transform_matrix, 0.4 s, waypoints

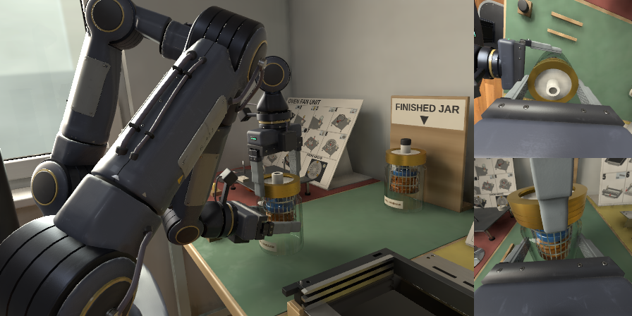R 450 36 65, 96 8 -27, 9 -100 0, 95. L 453 36 143, 0 0 -100, 98 20 0, 91. Camera 104 -551 368, 40 89 -23, 90 -42 -9
right matrix: 0.272 0.087 0.958 0.450 0.024 -0.996 0.084 0.036 0.962 0.000 -0.273 0.065; gripper: 0.095
left matrix: -0.204 0.979 0.000 0.453 0.979 0.204 0.001 0.036 0.001 0.000 -1.000 0.143; gripper: 0.091

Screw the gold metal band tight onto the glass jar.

right matrix: 0.275 0.087 0.958 0.450 0.023 -0.996 0.084 0.036 0.961 -0.001 -0.276 0.065; gripper: 0.086
left matrix: 0.485 0.875 -0.001 0.454 0.875 -0.485 0.001 0.035 0.000 -0.001 -1.000 0.142; gripper: 0.080
